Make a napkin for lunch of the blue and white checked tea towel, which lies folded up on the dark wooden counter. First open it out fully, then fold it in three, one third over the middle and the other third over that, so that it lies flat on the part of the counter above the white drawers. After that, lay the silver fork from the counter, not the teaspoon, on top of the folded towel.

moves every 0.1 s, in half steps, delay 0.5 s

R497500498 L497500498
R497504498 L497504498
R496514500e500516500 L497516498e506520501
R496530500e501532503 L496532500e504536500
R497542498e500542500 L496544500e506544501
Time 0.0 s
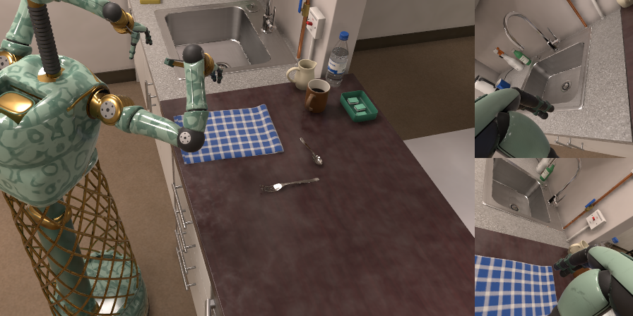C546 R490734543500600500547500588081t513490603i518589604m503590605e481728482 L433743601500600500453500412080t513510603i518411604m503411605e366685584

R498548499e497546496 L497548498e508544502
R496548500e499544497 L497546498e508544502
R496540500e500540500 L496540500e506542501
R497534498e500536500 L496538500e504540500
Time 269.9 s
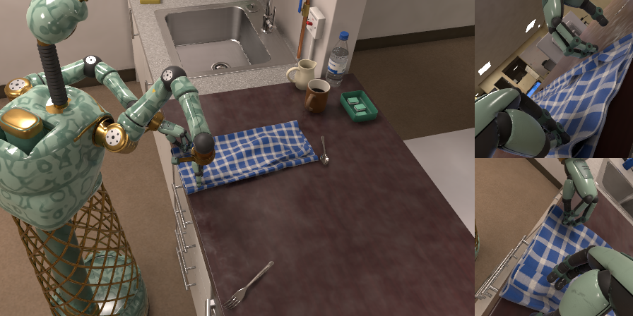C546 R488784501502597476491524597040t513513604i517565605m503566605e466718532 L473792536541591491412542521000t511458602i517464603m504458605e395750583

R503498511
hold
hold
hold
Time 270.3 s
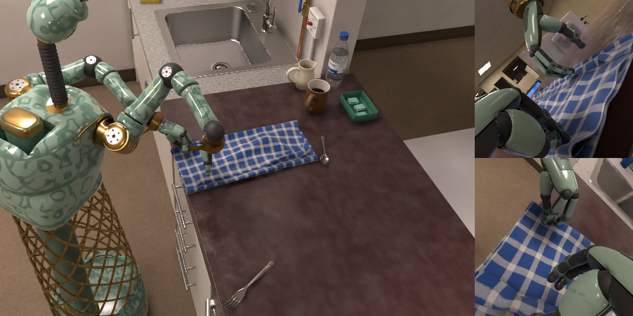C546 R493784511502597476491524597040t513513604i517566605m503566605e463720538 L473792536541591491412542521000t511458602i517464603m504458605e395749583

R507506499500494500500t500497500i500503500m500503500
R516510500498486499500
R521512500498482499500
R519512499498484499500
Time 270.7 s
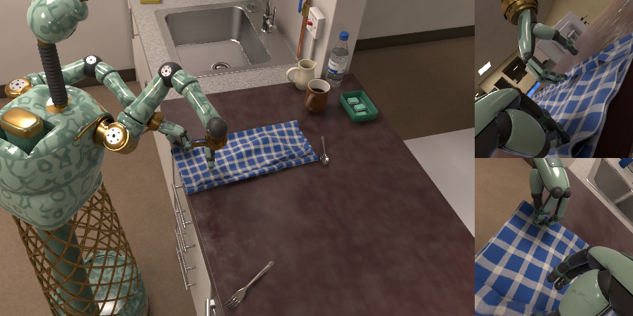C546 R494783513502597476491524597040t513513604i517566605m503566605e463720538 L473792536541591491412542521000t511458602i517464603m504458605e395750583

R517510498498484499500
R515510497498484499500
R510514494
R504516489
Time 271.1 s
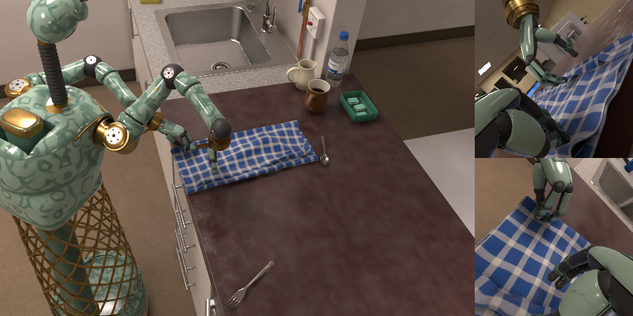C546 R498785513504597476483525595045t513510604i517568605m503568605e466722537 L473792536541591491412542521000t511458602i517464603m504458605e395750583

R503510483
R502504480
R502502480
R501500482
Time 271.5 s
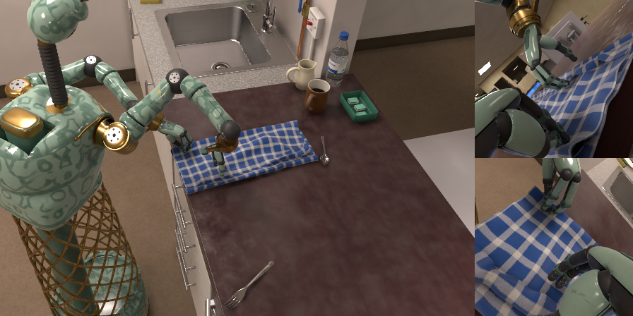C546 R502788512506597475474526593046t512510604i517568605m503569605e469724535 L473792536541591491412542521000t511458602i517464603m504458605e395750583

R500500488
hold
hold
hold
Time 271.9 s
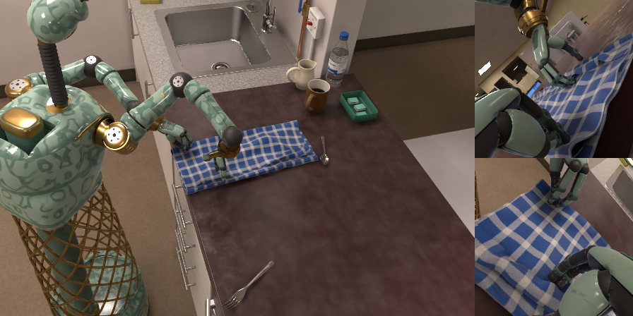C546 R503790508507597475474526593046t512510604i517568605m503569605e471725533 L473792536541591491412542521000t511458602i517464603m504458605e395750583

R495498493
R493498487
R495496484
R498490483
R501488482
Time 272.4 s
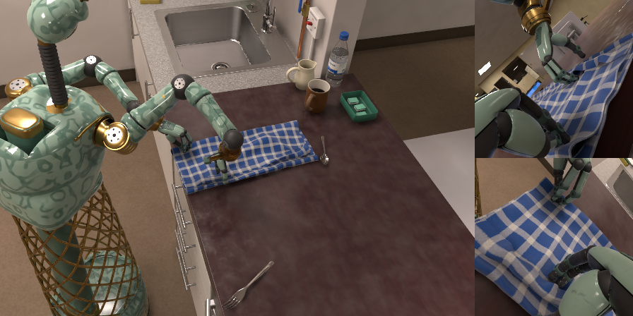C546 R503790507507597475474526593046t512510604i517569605m503569605e472725532 L473792536541591491412542521000t511458602i517464603m504458605e395750583

R502488480
R503490479
R502494480
R501496487
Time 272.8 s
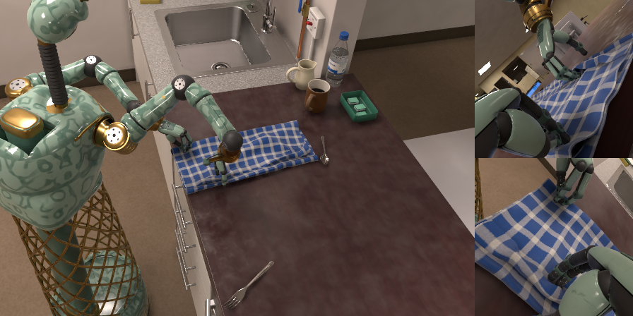C546 R503789504507597475474526593046t512510604i517569605m503569605e473725530 L473792536541591491412542521000t511458602i517464603m504458605e395750583

hold
hold
hold
hold
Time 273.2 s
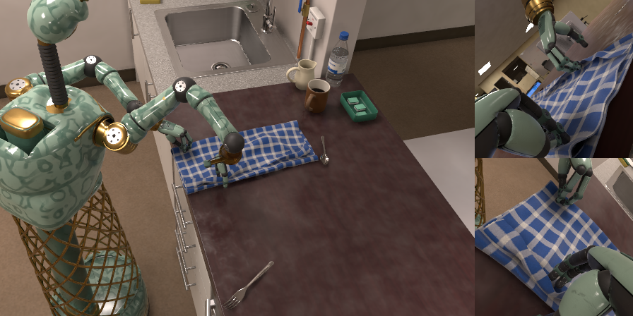C546 R504787500507597475474526593046t512510604i517569605m503569605e474725526 L473792536541591491412542521000t511458602i517464603m504458605e395750583

R487502490
R476502482
R468502480500506500500
R464500482500512500500
R461500483500514500500
